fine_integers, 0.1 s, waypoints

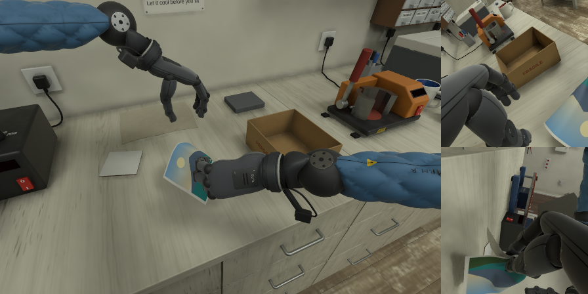R 453 179 114, 53 71 -47, -76 64 10, 0, tips 16 40 125, 24 53 125, 6 52 126, -13 48 121. L 563 284 173, -6 -6 -100, -71 71 0, 49, tips 17 -14 123, 27 -79 124, 6 -80 125, -16 -80 121. Camera 158 34 455, 72 29 -64, 37 -93 0
45286,17890,11444,-8435,19458,6308,0,1606,4016,12477,2399,5304,12542,560,5183,12585,-1263,4784,12103,56327,28445,17322,11765,-28313,484,4947,1666,-1385,12330,2651,-7934,12445,560,-8031,12461,-1555,-8007,12105

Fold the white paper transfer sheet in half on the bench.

44891,17363,11380,-7586,19854,7289,0,1860,6063,11709,2300,4118,12066,560,4460,12184,-1312,4822,12100,56355,28481,17307,11842,-28361,439,3092,1668,-2553,12330,2549,-6868,12445,560,-6961,12461,-1454,-6941,12106
